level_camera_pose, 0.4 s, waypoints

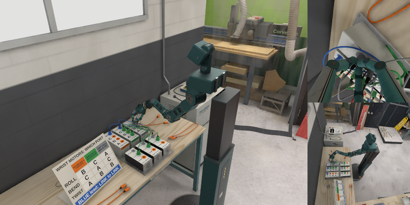R -192 1113 1701, -52 80 -29, 77 29 -57, 5, tips 0 -15 153, 3 2 148, -12 7 153. Base. Camera 1252, -1 48 88, 100 2 0
R452778675448580471577529443005t500500500i500500500m500500500 B500500500

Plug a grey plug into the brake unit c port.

R452777675448580470577529443000t500511495i495497497m515491491
